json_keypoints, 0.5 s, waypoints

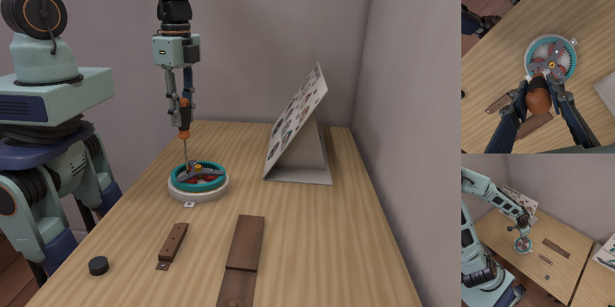R 340 32 216, 0 0 -100, 39 92 0, 31. Base. Camera 600 -701 466, -17 89 -42, 98 19 -1
{"arm": {"points": [340.6, 31.7, 335.7, 330.3, 8.7, 215.6, 350.4, 55.9, 215.8]}, "base": [0.0, 0.0, 0.000]}

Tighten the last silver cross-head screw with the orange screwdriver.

{"arm": {"points": [343.9, 35.4, 331.7, 324.5, 34.0, 211.6, 363.6, 37.1, 211.7]}, "base": [-0.1, 0.1, 0.000]}
